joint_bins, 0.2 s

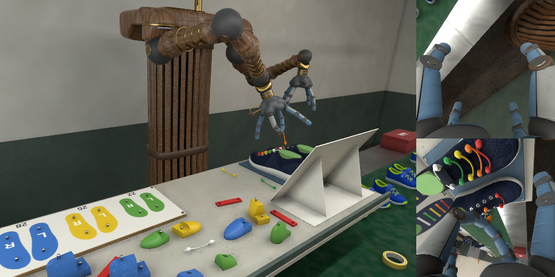R joints 4 106 -114 125 58 -60 20, 483 194 165, 35 29 -89, -43 89 12, 0, tips 0 -8 163, 131 0 168, 0 9 163, -131 0 169. L joints -56 -66 102 135 80 -115 97, 267 605 220, 0 0 -100, 0 -100 0, 195, tips 0 110 179, 110 0 179, 0 -110 179, -110 0 179. Torso joints 492. Base. Camera 1336 -947 557, -74 60 -31, 62 79 4

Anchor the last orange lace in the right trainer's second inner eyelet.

115 127 124 108 138 137 98 0 128 128 128 128 128 128 128 128 128 128 128 128 128 128 128 128 128 128 128 255 128 128 128 128 128 128 128 128 128 128 128 128 128 128 128 128
